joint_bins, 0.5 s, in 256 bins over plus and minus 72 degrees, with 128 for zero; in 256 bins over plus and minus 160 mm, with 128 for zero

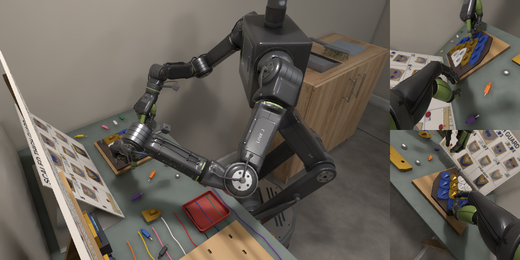R joints 41 20 -49 98 46 -70 -2, 483 -1 36, 2 3 -100, 58 81 4, 0, tips 33 78 94, 29 110 121, 5 40 64, -10 37 59, -22 38 55. L joints 32 45 -20 96 73 -76 -35, 509 271 85, 8 0 -100, -58 81 -5, 18, tips 15 -31 124, 24 -63 125, 7 -64 125, -10 -40 66, -21 -39 60. Torso joints 406. Base. Camera 293 935 753, 0 -78 -63, -100 2 -2

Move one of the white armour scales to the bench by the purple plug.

128 128 128 128 128 128 128 0 128 128 128 128 128 128 128 128 128 128 128 128 128 128 128 151 102 113 102 121 123 137 47 128 128 128 128 128 128 128 128 128 128 128 128 128 128 128 128 128 128 128
